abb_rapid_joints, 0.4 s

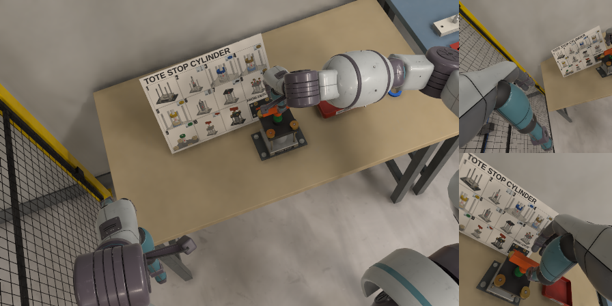R joints 95 19 -65 107 32 -109 78, 734 60 255, 5 -1 -100, 97 -22 6, 38, tips 21 28 153, 30 85 155, 6 87 154. L joints 42 84 43 114 93 -112 22, 434 551 596, 0 0 -100, -100 0 0, 119, tips 21 14 152, 30 -130 154, 6 -130 154. Torso joints 447. Base. Camera 121 445 1350, 44 -14 -89, -52 -85 -12
T_ROB_R: MoveAbsJ [95.2,18.8,-65.4,107.3,31.9,-109.1,78.5], vmax, fine, tool0;
T_ROB_R: g_MoveTo 37.8;
T_ROB_R: Set_thumb [21.4,27.8,153.4];
T_ROB_R: Set_index [29.6,85.2,154.7];
T_ROB_R: Set_middle [6.0,86.9,154.5];
T_ROB_L: MoveAbsJ [41.7,83.7,43.0,114.4,93.4,-111.6,21.6], vmax, fine, tool0;
T_ROB_L: g_MoveTo 119.0;
T_ROB_L: Set_thumb [21.4,13.5,151.9];
T_ROB_L: Set_index [29.9,-129.6,153.6];
T_ROB_L: Set_middle [5.8,-130.1,154.5];
Set_torso [447.0];
Set_base [0.0,0.0,0.0];

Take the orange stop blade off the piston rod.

T_ROB_R: MoveAbsJ [93.2,19.2,-66.3,107.0,30.5,-107.2,78.3], vmax, fine, tool0;
T_ROB_R: g_MoveTo 36.0;
T_ROB_R: Set_thumb [21.6,29.8,153.4];
T_ROB_R: Set_index [29.7,86.3,154.0];
T_ROB_R: Set_middle [5.9,86.8,154.5];
